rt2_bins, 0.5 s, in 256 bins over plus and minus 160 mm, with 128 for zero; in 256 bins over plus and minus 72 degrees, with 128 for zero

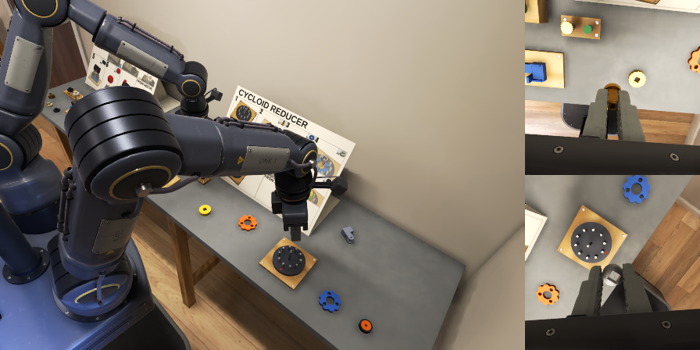R 423 -373 213, 12 -12 -99, -72 -69 0, 21. L 440 1 183, 0 0 -100, 11 -99 0, 10. Base. Camera 24 -605 809, 54 47 -70, 71 -70 8

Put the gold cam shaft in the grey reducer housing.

0 128 128 128 128 128 128 255 128 128 128 128 128 128 255 144 10 128
